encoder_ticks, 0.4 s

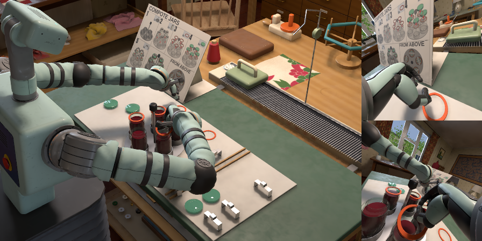R joints 62 50 -66 101 95 -24 14, 492 -3 146, -9 55 -83, 65 66 37, 0, tips 15 30 90, 16 43 92, 5 37 56. L joints 66 27 -56 52 43 -74 130, 709 194 55, 35 -24 -91, -58 -82 0, 9, tips 14 -24 91, 15 -54 92, 5 -36 62. Torso joints 258. Base. Camera -345 -1130 1195, 50 62 -60, 77 -63 -1
2756,2621,1300,3199,3130,1774,2211,0,15,30,90,16,43,92,5,37,56,2802,2356,1413,2636,2540,1203,3532,9,14,-24,91,15,-54,92,5,-36,62,258,0,0,2048

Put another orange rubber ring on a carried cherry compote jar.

2737,2618,1309,3201,3127,1793,2182,0,15,33,89,17,40,91,5,37,55,2801,2348,1410,2619,2531,1216,3532,9,14,-24,91,15,-54,92,5,-37,62,258,0,0,2048
